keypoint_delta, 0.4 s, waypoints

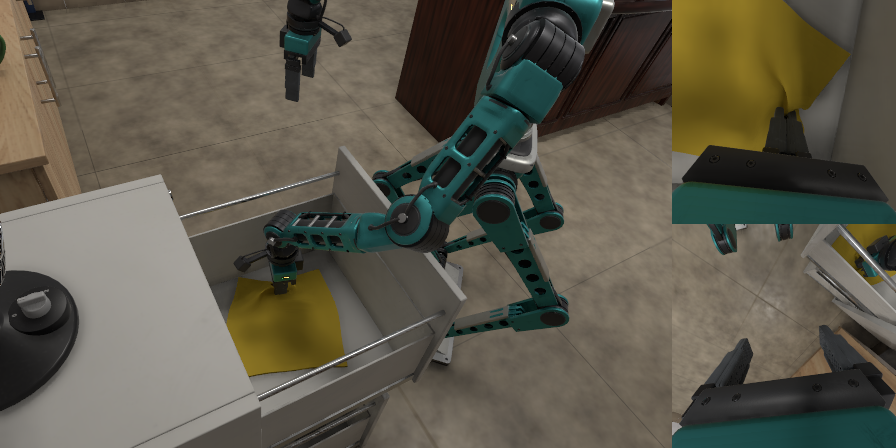R -13 576 921, 0 100 0, -28 0 -96, 94. L -26 929 621, 0 100 0, -25 0 97, 4. Camera 1326, 8 74 66, 99 -11 0

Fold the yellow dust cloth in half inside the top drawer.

R500500500 L504464487502499497500499505
